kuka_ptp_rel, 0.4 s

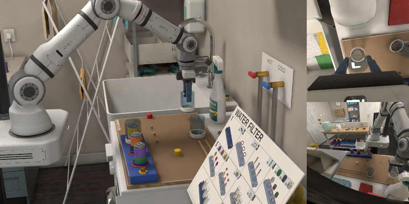R joints -20 43 81 0 56 17, 654 216 113, 0 0 -100, 5 -100 0, 57. Torso joints 525. Base. Camera 450 -1549 708, 3 94 -33, 100 -5 -3

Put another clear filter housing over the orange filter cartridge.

PTP_REL {A1 6.69, A2 -14.79, A3 12.72, A4 0.01, A5 2.27, A6 -41.31}
GRIP(47.3)
